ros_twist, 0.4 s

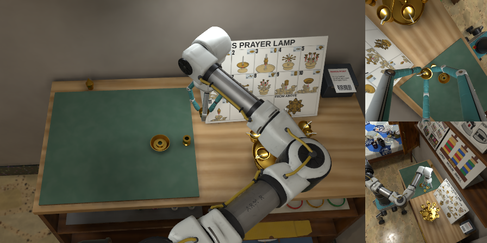R 572 -367 182, 0 0 -100, -34 94 0, 30, tips 0 -21 200, 19 11 199, -19 11 200. Base. Camera -124 -221 1183, 55 -6 -83, -7 -100 3

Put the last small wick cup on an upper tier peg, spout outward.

twist: {linear: {x: 0.000, y: -0.236, z: 0.062}, angular: {x: 0.01, y: 0.01, z: 0.50}}
gripper: {position: 0.029}
thumb: {thumb_x: 0.000, thumb_y: 0.000, thumb_z: 0.000}
index: {index_x: 0.001, index_y: 0.001, index_z: 0.003}
middle: {middle_x: -0.002, middle_y: -0.001, middle_z: 0.000}
cmd_vel: {linear: {x: 0.000, y: 0.000}, angular: {z: 0.000}}
